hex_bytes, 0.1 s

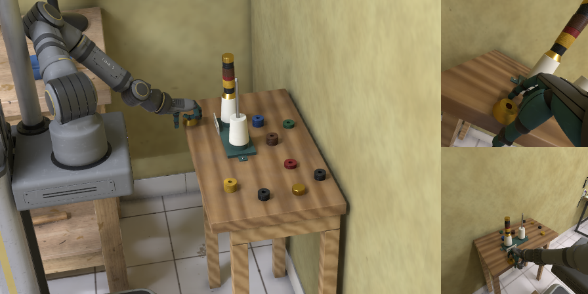R -133 1120 1830, 23 91 34, 97 -25 1, 41, tips 7 -10 103, 19 60 106, 5 29 64. Base. Camera 1129, -2 55 83, 100 5 0

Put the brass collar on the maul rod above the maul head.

800800800800800800819800800800800800800800800800800800800
